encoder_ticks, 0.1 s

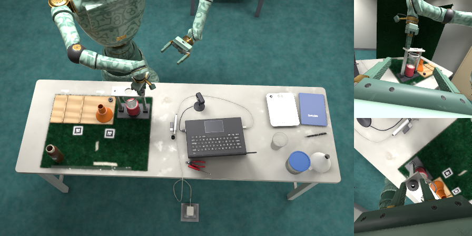R joints 98 9 -102 69 126 -98 53, 538 -35 258, -2 -2 -100, 60 -80 0, 36. L joints 73 71 -115 107 -130 -54 35, 409 196 255, 37 -93 2, -93 -37 1, 110. Torso joints 342. Base. Camera 1413 -251 1801, -38 18 -91, 44 90 0
3164,2149,889,2838,3477,938,2649,36,2880,2851,737,3265,565,1434,2445,110,342,0,0,2048

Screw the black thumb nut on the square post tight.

3127,2156,953,2839,3448,887,2344,36,2880,2851,737,3265,565,1434,2445,110,342,0,0,2048
